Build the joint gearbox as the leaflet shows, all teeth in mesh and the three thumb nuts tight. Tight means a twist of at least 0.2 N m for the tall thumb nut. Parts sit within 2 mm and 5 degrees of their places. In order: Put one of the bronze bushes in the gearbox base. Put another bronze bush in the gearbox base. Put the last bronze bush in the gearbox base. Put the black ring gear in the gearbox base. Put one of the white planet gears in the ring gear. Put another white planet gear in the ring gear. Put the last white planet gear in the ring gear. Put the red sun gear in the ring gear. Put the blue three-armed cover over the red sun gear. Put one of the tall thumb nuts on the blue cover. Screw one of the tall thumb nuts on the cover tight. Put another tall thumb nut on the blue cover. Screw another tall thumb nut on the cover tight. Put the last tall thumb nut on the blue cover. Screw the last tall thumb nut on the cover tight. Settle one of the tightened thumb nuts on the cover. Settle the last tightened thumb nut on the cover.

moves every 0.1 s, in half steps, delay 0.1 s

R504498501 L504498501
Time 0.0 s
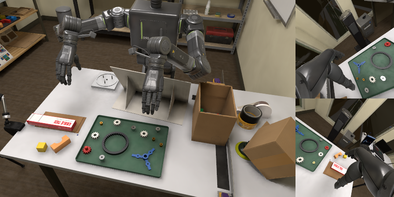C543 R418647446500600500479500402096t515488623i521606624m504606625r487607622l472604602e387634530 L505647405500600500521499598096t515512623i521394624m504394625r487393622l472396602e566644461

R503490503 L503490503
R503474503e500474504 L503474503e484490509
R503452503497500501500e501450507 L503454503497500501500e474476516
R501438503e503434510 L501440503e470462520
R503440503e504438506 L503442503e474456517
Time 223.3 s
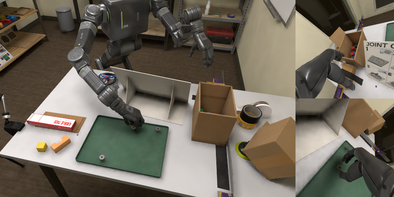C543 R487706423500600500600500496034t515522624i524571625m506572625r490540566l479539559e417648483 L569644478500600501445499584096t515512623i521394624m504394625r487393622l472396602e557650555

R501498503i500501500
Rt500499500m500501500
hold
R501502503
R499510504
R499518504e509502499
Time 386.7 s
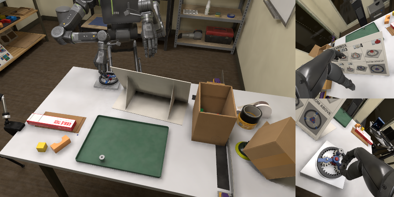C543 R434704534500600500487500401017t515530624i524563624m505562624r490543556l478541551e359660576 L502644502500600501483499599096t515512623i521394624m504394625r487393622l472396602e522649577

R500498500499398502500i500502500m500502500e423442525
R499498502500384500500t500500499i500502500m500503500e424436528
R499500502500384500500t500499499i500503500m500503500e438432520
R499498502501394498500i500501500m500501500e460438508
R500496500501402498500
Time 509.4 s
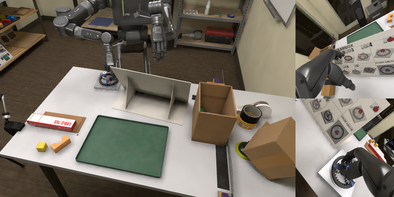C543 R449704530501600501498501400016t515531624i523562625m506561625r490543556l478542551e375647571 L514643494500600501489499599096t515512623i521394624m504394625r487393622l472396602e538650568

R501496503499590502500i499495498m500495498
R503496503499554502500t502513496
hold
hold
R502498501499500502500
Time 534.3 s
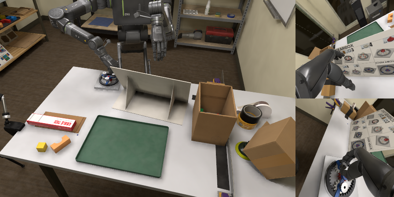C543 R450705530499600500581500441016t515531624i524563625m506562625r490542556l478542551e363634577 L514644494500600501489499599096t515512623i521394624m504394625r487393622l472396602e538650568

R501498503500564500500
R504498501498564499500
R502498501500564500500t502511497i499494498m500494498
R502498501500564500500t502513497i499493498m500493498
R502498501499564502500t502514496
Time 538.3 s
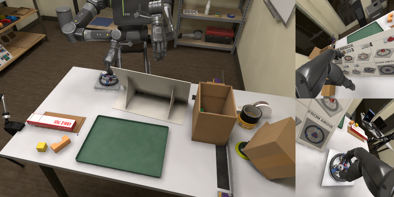C543 R450699530500600500457500410033t514523624i524571625m507571626r490540566l479539560e383652567 L514644494500600501489499599096t515512623i521394624m504394625r487393622l472396602e538650568

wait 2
Ri500501500
Rt500496501i500506502m500503500r500499501
Rt500485502i499515502m499512501r500498515l501498507
Rt500474500i498526500m498524501r499511540l500502529
Rt501472498i497525498m498524501r497550552l496528546
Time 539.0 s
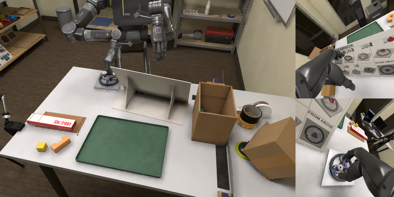C543 R449698530500600500457500410063t514508626i523588627m506584627r490539586l479536572e383652567 L514644494500600501489499599096t515512623i521394624m504394625r487393622l472396602e538650568

Rt501480497m498522499r498565536l493560534
Ri499508498m499513498r499551511l494557511
Rr500519499
Rr500507499l500511496
R502498501500498500500t500503501i500496501m500497500r500498500l500485504
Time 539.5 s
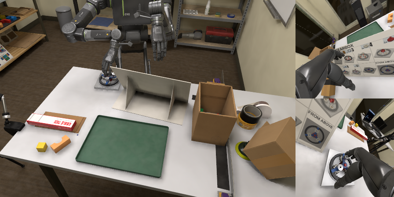C543 R449698530500600500457500410096t515488623i521605625m504607625r487604622l473601604e383652567 L514644494500600501489499599096t515512623i521394624m504394625r487393622l472396602e538650568

R502498501500484500500t500508501i500490501m500491500r500492500l500477505
R504496500499464502500t500513501i500489500m500488500r500489500l500497502
R502496501499428502500t500513500i500492499m500488500r500489499l500503501e443466524
R502498501500398500500t499511500i500492499m500488500r500489500l500498500e419452541
R499498502500380500500t499512500i500488500m500488500r500488500l500487500e411446550
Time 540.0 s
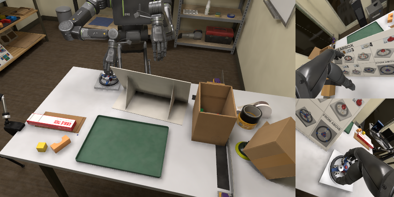C543 R450699530499600500496500400071t515504624i521590625m504590625r488589622l473587610e374646571 L514644494500600501489499599096t515512623i521394624m504394625r487393622l472396602e538650568

R499498502500378500500t500513500i500488500m500488500r500488500l500489500e424448549
R501496503500386500500t500511500i500488500m500488500r500488500l500491500e446438532
R501496503501394498500t500510500i500489500m500488500r500489500l500495500e468420511
R502496501501406498500t500508500i500495500m500495500r500495500e489414491
R500496500499418497500t500503500i500496500m500496500r500497500e502420484
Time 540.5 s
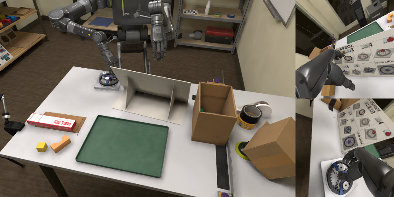C543 R450699530499600500577501436036t515521624i521572625m504572625r488572622l472573609e363631577 L514644494500600501489499599096t515512623i521394624m504394625r487393622l472396602e538650568

R501494498499428497500t500499500i500499500m500499500e511448483
R500494500501432498500t501504499i500496499m500497499e515480484
R500496500500428500500t500502500i500499500m500499500
R502498501500422500500t501508499i500497500m500498500
R504498501500414500500t500500501i500501500m500500501
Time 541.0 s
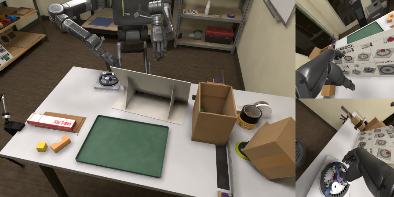C543 R450698529499600499599501490029t515525624i521569625m504570625r488571622l472573609e366626573 L514644494500600501489499599096t515512623i521394624m504394625r487393622l472396602e538650568

R504498501500402500500t500499500i500501500
R503498503500386500500m500501500e570522449
R503498503500378500500e589514441
R502496501500374500500t500499500e599506441
R502496501500374500500e605502447
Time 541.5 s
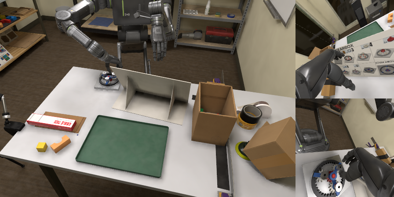C543 R451698530501600499569500572030t515524624i521569625m504570625r488571622l472573609e383631561 L514644494500600501489499599096t515512623i521394624m504394625r487393622l472396602e538650568

R501498503499374502500e605496454
R501498503499374504500e601492463
R499498502499380504500e587490470
R500496500499416502500e559490483
R498498499499458502500
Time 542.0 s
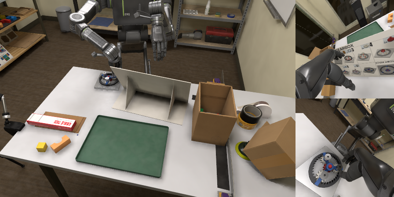C543 R451698530502600501482500598031t515524624i521569625m504570625r488571622l472573609e403630553 L514644494500600501489499599096t515512623i521394624m504394625r487393622l472396602e538650568

hold
hold
R499498502
R499502502
R497510501499500504500
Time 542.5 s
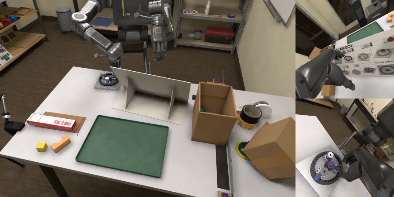C543 R451698530501600500478500597031t515524624i521569625m504570625r488571622l472573609e404630553 L514644494500600501489499599096t515512623i521394624m504394625r487393622l472396602e538650568

R496520500
R498526499
R500526500
R500520500
R499514502
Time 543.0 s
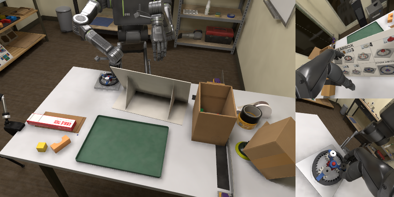C543 R450704530500600500478500597031t515524624i521569625m504570625r488571622l472573609e405633553 L514644494500600501489499599096t515512623i521394624m504394625r487393622l472396602e538650568

hold
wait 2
R503498503t500502500i500498500m500497500r500497500l500498500
Rt500504500i500496500m500495500r500495500l500495500
R503498503t500504500i500496500m500495500r500495500l500495500
Rt500504500i500496500m500495500r500495500l500495500
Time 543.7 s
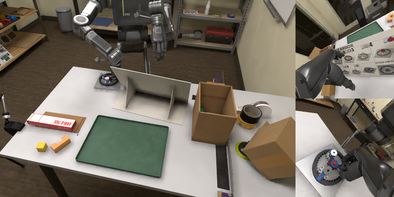C543 R450705530499600500478500597025t515526624i521567625m504567625r488567622l472569609e405633553 L514644494500600501489499599096t515512623i521394624m504394625r487393622l472396602e538650568

Rt500504500i500501500m500495500r500495500l500495500
Rt500504500i500501500m500497500r500494500l500495500
Rt500504500m500500499r500494500l500495500
Rt500506498i500495499m500496498r500497500
Rt502519493i500488497m500492497
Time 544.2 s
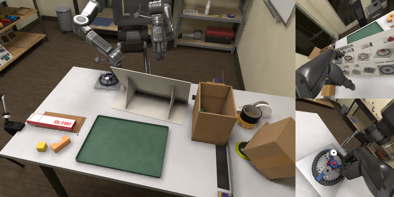C543 R450705530500600500478500597020t515531625i521567625m504564626r488558622l472561609e405633553 L514644494500600501489499599096t515512623i521394624m504394625r487393622l472396602e538650568

Rt503529487i499482494m500488496
Rt502523491i499487496m501490497
Rt503525490i499486495m501489496l500499500
Rt504528488i499483494m501488495
R501496503498508499500t505533484i499481493m501487494
R501496503498522499500
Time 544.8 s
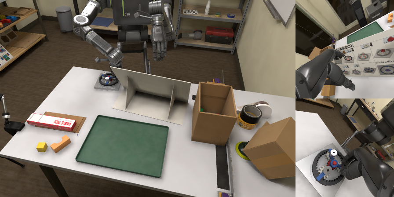C543 R450705530499600500478500597015t515533624i521564625m504563626r488558622l472560609e405633553 L514644494500600501489499599096t515512623i521394624m504394625r487393622l472396602e538650568

R501496503500536500500t505534484i499480493m501486494r500498500l500499500
R501498503500542500500
R501498503500542500500e476500506
R501498503498540499500e474498507
R501496503498532499500
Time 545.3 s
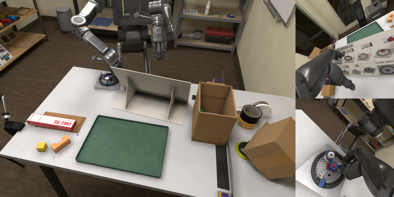C543 R450705530499600500506500600015t513533623i522563625m504563626r488556622l472559609e399634555 L514644494500600501489499599096t515512623i521394624m504394625r487393622l472396602e538650568

R503496503500520500500
R503496503500508500500
Rt510534483
hold
hold
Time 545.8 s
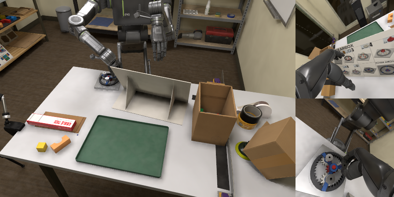C543 R450705530500600500518500598015t513533623i522564625m504562626r488556622l472559609e398634555 L514644494500600501489499599096t515512623i521394624m504394625r487393622l472396602e538650568

R501498503498512499500
R501498503498522499500
R503498503500530500500
R503496503500530500500
R503496503500522500500
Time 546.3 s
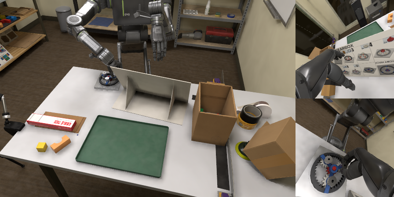C543 R450705530499600500533500594014t515533623i522563625m504563626r488556622l472559609e394635557 L514644494500600501489499599096t515512623i521394624m504394625r487393622l472396602e538650568

hold
Rt508533484i498480492
hold
hold
R504498501498512499500
R504498501498524499500
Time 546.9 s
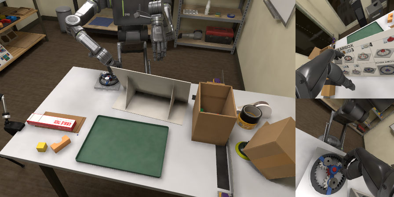C543 R450705530500600500539500592014t515533623i523563625m504563626r488556622l472559609e392635557 L514644494500600501489499599096t515512623i521394624m504394625r487393622l472396602e538650568

R503498503498532499500
R503498503500530500500e479496509
R504498501500520500500
R504496501500510500500
Rt509534484m500485494
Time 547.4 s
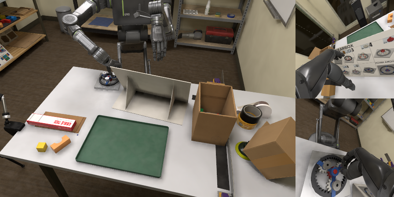C543 R450705530500600500556500583014t514533623i523563625m504563626r488556622l472559609e388635559 L514644494500600501489499599096t515512623i521394624m504394625r487393622l472396602e538650568

hold
hold
R504498501497516501500
R504498501497530501500
R504498501498528499500
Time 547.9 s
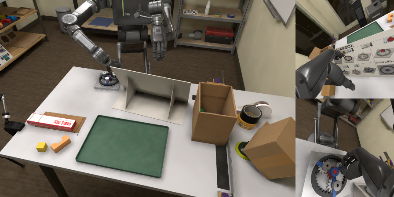C543 R450705530499600499563501578013t514533623i523563625m502561625r488556622l472559609e386635560 L514644494500600501489499599096t515512623i521394624m504394625r487393622l472396602e538650568

hold
Rt511534484i496479492m502488495
hold
hold
R502498501500510500500
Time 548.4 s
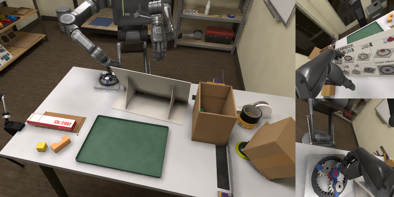C543 R450705529500600499567501574014t517533624i519565626m503558625r488556622l472559609e385635561 L514644494500600501489499599096t515512623i521394624m504394625r487393622l472396602e538650568

R499498504499516502500t507535483i501478491m501492496
R498498506499514502500
hold
hold
hold
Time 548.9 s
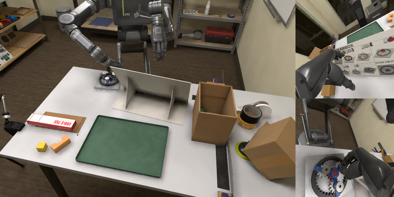C543 R451705529499600499572501569013t517533624i519565625m504558625r488556622l472559609e383635562 L514644494500600501489499599096t515512623i521394624m504394625r487393622l472396602e538650568

R501498503
hold
Rt506534484m501493497
hold
R501498503
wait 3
Rt504525490i501483495m500495498
Rt501507498i500495499m500499500
Rt500499500i499501500m500501500r500501500l500501500
Rt500499500i499501500m500501500r500502500l500502500
Rt500499500i499502500m500502500r500503500l500503500
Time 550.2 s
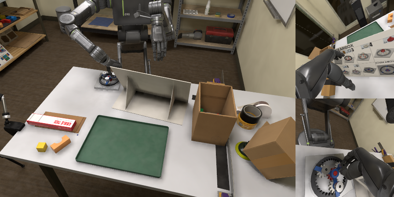C543 R451705529499600499572501569018t516530624i519567626m504559625r488558622l472560609e383635562 L514644494500600501489499599096t515512623i521394624m504394625r487393622l472396602e538650568

Rt500499500i500502500m500503500r500503500l500503500
Rt500494500i500506500m500509500r500508500l500508500
Rt500493500i501505500m500510500r500509500l500509500
Ri502502499m500506500r500509500l500508500
Rt500497500i502498499r500505500
Ri501497500
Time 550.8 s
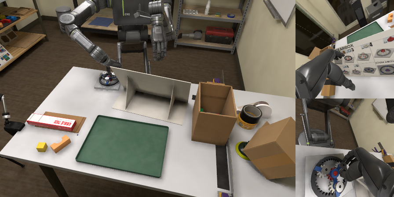C543 R451705529499600499572501569031t515525624i520572625m504570625r487569622l472571609e383635562 L514644494500600501489499599096t515512623i521394624m504394625r487393622l472396602e538650568

R499496504
R496496505
Rt501500501
R499496504
hold
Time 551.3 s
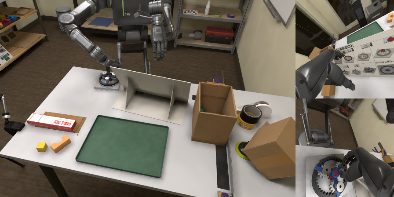C543 R450705529499600499572501569030t515524624i521569626m504570625r487570622l472572609e383635562 L514644494500600501489499599096t515512623i521394624m504394625r487393622l472396602e538650568

R501498503
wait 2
Rt500499500
hold
R501498503500498500500
R501498503501484498500
R501500503501472498500
R503500503500462500500
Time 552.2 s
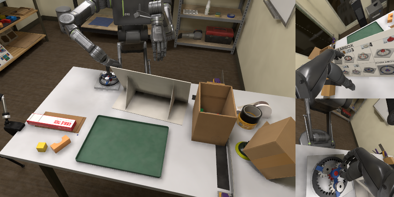C543 R450705530500600499566501575031t515524625i521569626m504570625r487570622l472572609e384635561 L514644494500600501489499599096t515512623i521394624m504394625r487393622l472396602e538650568

R503502503500460500500
R503502503502460501500
R502500501502460501500
R502496501500462500500e536494484
R502496501500462500500e534492486
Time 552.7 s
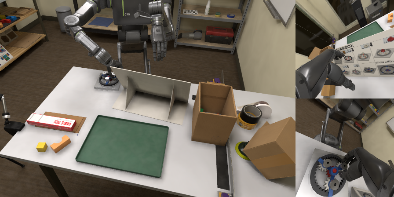C543 R450705530500600500539500592031t515523625i521569626m504570625r487570622l472572609e392636558 L514644494500600501489499599096t515512623i521394624m504394625r487393622l472396602e538650568

R501496503500462500500e534494486
R503498503500460500500e535498488
R502496501500460500500e534498490
R502498501500462500500e534498490
R502500501502462501500e532500489
